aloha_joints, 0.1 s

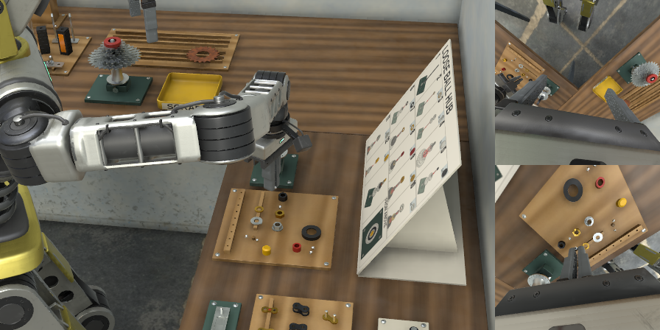R joints 101 31 -115 92 -80 71 114, 474 -141 74, 0 0 -100, -84 -54 0, 5. L joints 131 39 -94 114 128 -97 76, 319 121 324, 0 0 -100, 0 100 0, 110. Torso joints 433. Base. Camera 1 -1300 1046, 28 75 -60, 93 -36 -3
[2.283, 0.680, -1.645, 1.990, 2.229, -1.686, 1.329, 1.00, 1.771, 0.542, -2.005, 1.610, -1.402, 1.241, 1.997, 0.04, 0.433, 0.000, 0.000, 0.000]

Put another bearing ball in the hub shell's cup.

[2.283, 0.680, -1.646, 1.991, 2.229, -1.686, 1.329, 1.00, 1.776, 0.414, -1.950, 1.531, -1.362, 1.290, 1.917, 0.05, 0.433, 0.000, 0.000, 0.000]
